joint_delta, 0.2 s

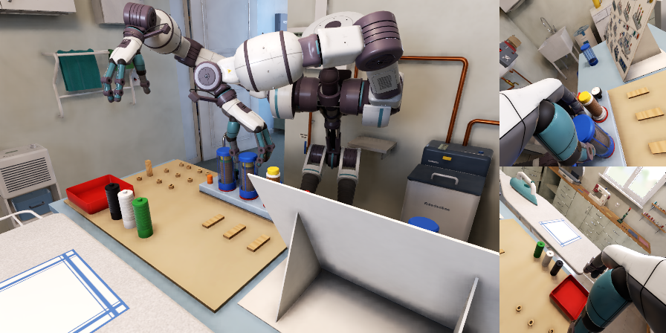R joints 35 110 21 100 103 -69 18, 664 -542 328, 0 0 -100, 100 0 0, 119, tips 21 -13 152, 30 130 154, 6 130 154. L joints 154 -2 -108 82 112 -113 165, 683 -135 160, 0 0 -100, 0 -100 0, 47, tips 21 -23 153, 30 -92 155, 5 -89 154. Torso joints 282. Base. Camera 1444 192 479, -85 -36 -38, -38 92 -2

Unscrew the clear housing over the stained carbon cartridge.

Rt500500500i500500500m500500500 L500500500499500499499504t500502500i500498500m500498500 B500500500
